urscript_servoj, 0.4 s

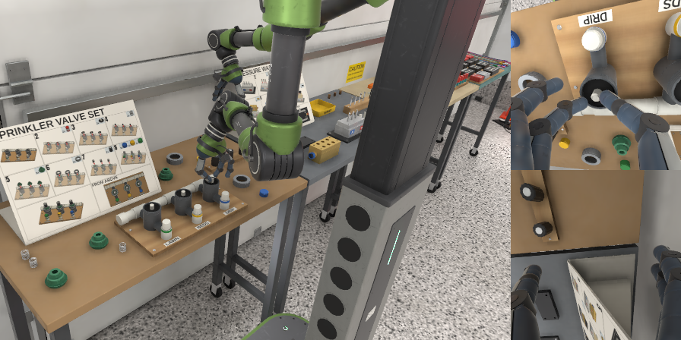R joints 0 49 27 0 -116 0, 643 -224 171, 0 0 -100, 100 0 0, 126, tips 0 -75 146, 12 74 147, -12 74 147. L joints -29 -11 103 -32 -96 -75, 376 103 96, 4 -16 -99, 24 96 -14, 27, tips 0 13 146, 12 -46 147, -12 -16 147. Torso joints 840. Camera -433 893 792, 55 -67 -50, -73 -67 11
servoj([0.0048, 0.8580, 0.4674, -0.0035, -2.0236, -0.0052]) # right
rq_move(0) # right
set_thumb([0.000, -0.075, 0.146]) # right
set_index([0.012, 0.074, 0.147]) # right
set_middle([-0.012, 0.074, 0.147]) # right
servoj([-0.5136, -0.1994, 1.7938, -0.5546, -1.6676, -1.3064]) # left
rq_move(201) # left
set_thumb([0.000, 0.013, 0.146]) # left
set_index([0.012, -0.046, 0.147]) # left
set_middle([-0.012, -0.016, 0.147]) # left
set_torso([0.840])

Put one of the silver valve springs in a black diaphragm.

servoj([-0.5140, -0.2016, 1.8480, -0.5578, -1.7116, -1.3339]) # left
rq_move(202) # left
set_thumb([0.000, 0.012, 0.146]) # left
set_middle([-0.012, -0.017, 0.147]) # left
